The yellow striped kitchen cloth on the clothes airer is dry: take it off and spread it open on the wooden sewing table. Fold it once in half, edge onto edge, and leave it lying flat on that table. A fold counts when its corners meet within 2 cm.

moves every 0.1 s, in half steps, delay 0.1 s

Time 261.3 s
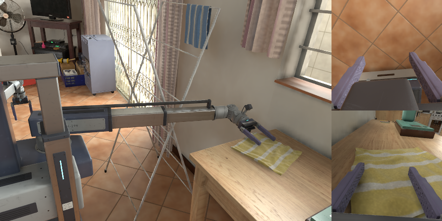C525 R621636480547512413412500452080e567628529 L285691602500600500588500547080e289628577

R477488524496484497500
R475498526500482500500
R477504524504484503500
R485510516506490503500
R495514507507496505500
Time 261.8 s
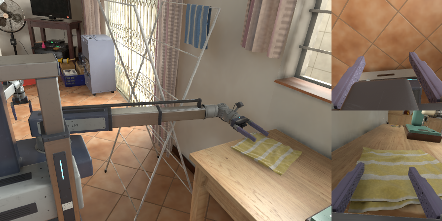C525 R617636486558512419419500442080e556628530 L285691602500600500588500547080e289628577

R500516502507498505500
R500514500507500505500
R498508500
R498502500
R502500498
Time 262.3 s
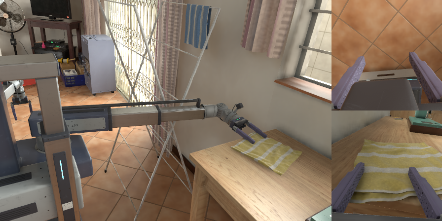C525 R617639486558517420419500441080e556628529 L285691602500600500588500547080e289628577

R506500499
R514500498
R519500497
R521500498
R521500498
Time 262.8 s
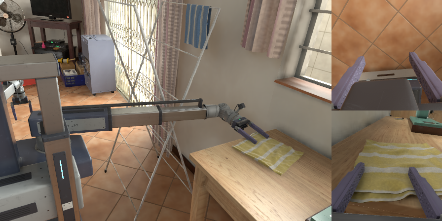C525 R620639486558517420419500442080e560628529 L285691602500600500588500547080e289628577

R523500498500502500500
R523500496
R523500496
R521500496
R521500498500502502500
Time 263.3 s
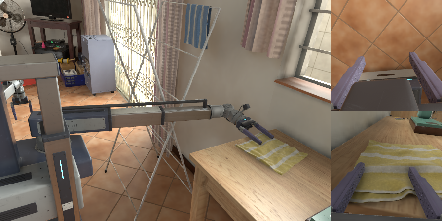C525 R625639485557517420418500442080e566628529 L285691602500600500588500547080e289628577

R521500498
R519500497
R513498498500500500500
R506488501496500497500
R499476504493498495500
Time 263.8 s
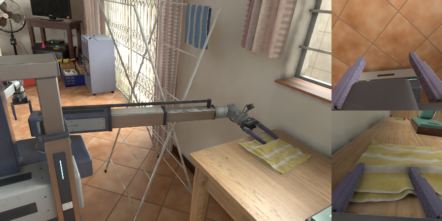C525 R629639485556517419418500443080e570628530 L285691602500600500588500547080e289628577

R490460510488494490500
R481450517484492487500
R478446523482490487500
R477448524482490487500
R480458521486492489500
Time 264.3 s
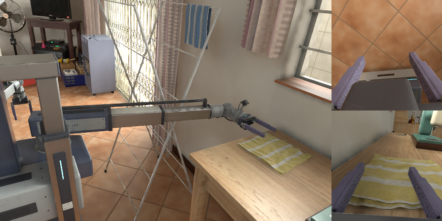C525 R626629489562501422422500438080e562628531 L285691602500600500588500547080e289628577

R483468515489494492500
R490480508
hold
hold
hold
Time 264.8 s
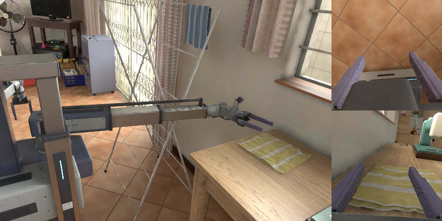C525 R624625491564495423423500436080e559628532 L285691602500600500588500547080e289628577

hold
R490482498487498504464
R482468497474496510500
R470450497456494517500
R465440500446492521500
R462436508439490524500
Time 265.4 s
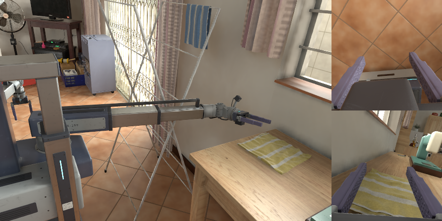C525 R619618491568483429427476436063e552628529 L285691602500600500588500547080e289628577

R463438516437492524500
R465442524435492523500
R466448531435494521500
R467452537435494521500
R466458541434494519500
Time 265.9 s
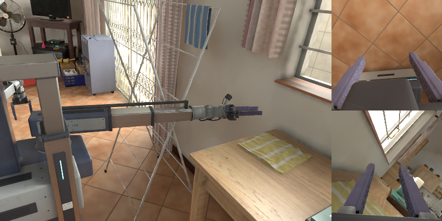C525 R611606497577463448440432458044e538628523 L285691602500600500588500547080e289628577

R468466545434494519500
R467474549436496519500
R468482553434496519500
R466488555434496519500
R466496553434496519500
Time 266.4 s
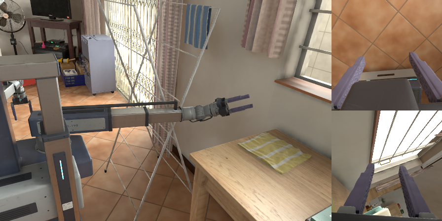C525 R603601509586456475454411502044e525628519 L285691602500600500588500547080e289628577

R468506553436496519500
R469516551436496519500
R467524551436496519500
R465534549433496521500
R464542544435496521500
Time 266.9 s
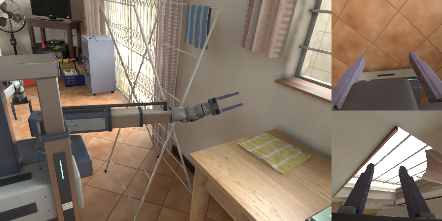C525 R596606522593464501468419549044e513628516 L285691602500600500588500547080e289628577

R463550540435494521500
R461558536437494524500
R458566531437492524500
R457568527439492524500
R465554516452494518500
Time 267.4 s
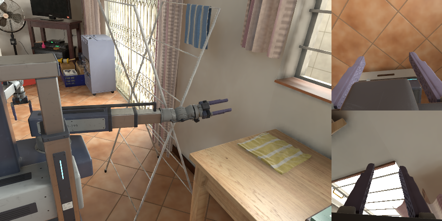C525 R586621531597488520477451584044e501628512 L285691602500600500588500547080e289628577

R474536510469496513500
R481526505480496509500
R483524503484496509500
R484524501483498507500
R483522503483496507500
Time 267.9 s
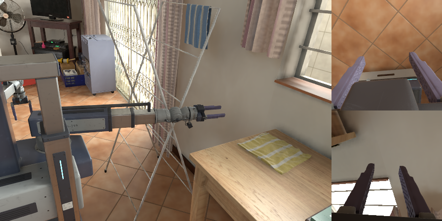C525 R581629532597501524478468592044e496628511 L285691602500600500588500547080e289628577

R479526502480496509500
R465548502467492515500
R447572499451490522500
R432588494441486526500
R424592491440484530500
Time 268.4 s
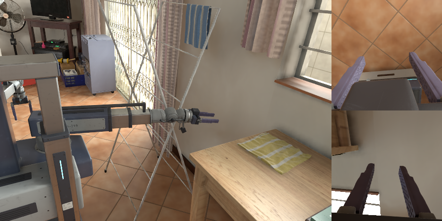C525 R572643532594523527474496596044e488628509 L285691602500600500588500547080e289628577

R420592484442482530500
R414592481442480532500
R426572481455482527500
R457540490477490516500
hold
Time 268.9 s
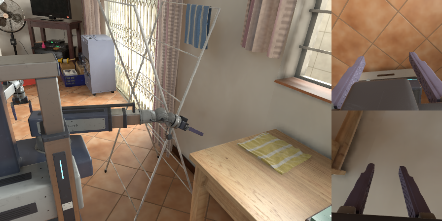C525 R554661528582552524458526587044e479628507 L285691602500600500588500547080e289628577

R500502500500500502500
hold
hold
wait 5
R481514495491494507500
R459532491479488515500
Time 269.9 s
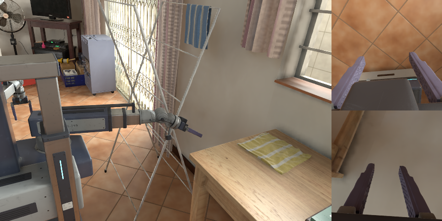C525 R554662528581553524458526587044e479628507 L285691602500600500588500547080e289628577

R430552484468482523500
R408566478460476532500
R391570473457470537500
R384568469459466537500
R379560471461464540500
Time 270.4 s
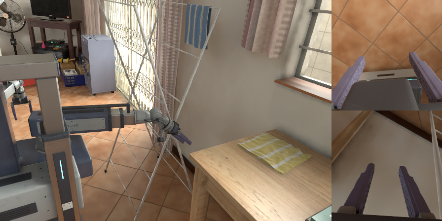C525 R534676523562576518435537567044e470628505 L285691602500600500588500547080e289628577

R378554468463464540500
R375546470466462541500
R375538472470460542500
R377530483474456542500
R383522494477454541500
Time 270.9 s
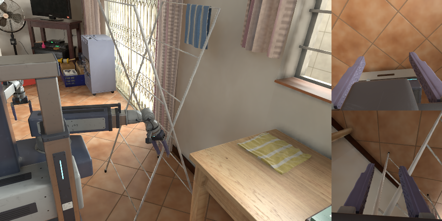C525 R504688516528596508408525531044e461628505 L285691602500600500588500547080e289628577

R394514514482448535500
R404506538485444530500
R419502569490440521500
R431500593494440513500
R440498609497448506500
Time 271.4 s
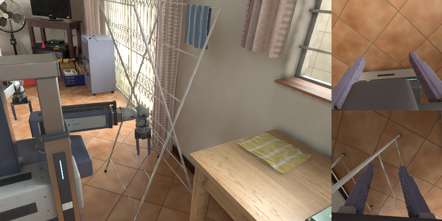C525 R480691525503600500401503484044e455628516 L285691602500600500588500547080e289628577

R444498620499458504500
R454498624500470502500
R465498628502478500500
R487498630502486500500
R504498627502492500500
